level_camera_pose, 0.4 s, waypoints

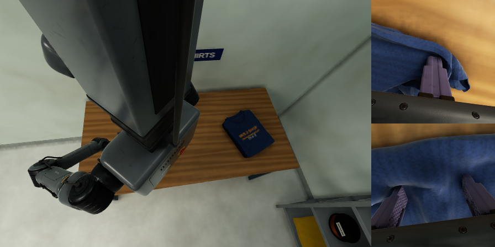R -150 1249 451, -1 100 -1, 25 -1 -97, 86. L -369 1243 317, -1 100 0, -97 -1 -26, 0. Base. Camera 1271, 7 89 44, 100 -8 0
R462812363499600499525499403086 L408811329499600500403499474000 B500500500

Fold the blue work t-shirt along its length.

R463813363500600500526500403086 L404811326500600500403500475000
